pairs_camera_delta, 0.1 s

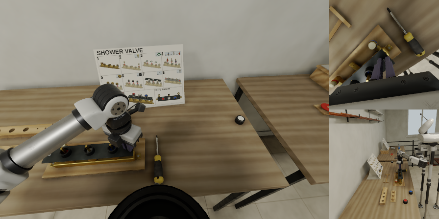R -129 131 503, -1 68 73, 91 31 -28, 9. Base. Head -6 47. Camera 554, 0 -68 -73

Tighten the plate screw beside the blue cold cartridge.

position x=+0 y=+0 z=+0 rotation rx=+0.0 ry=+4.3 rz=+4.6 grip=-9 | base forward=+0 left=+0 turn_left=+0.0
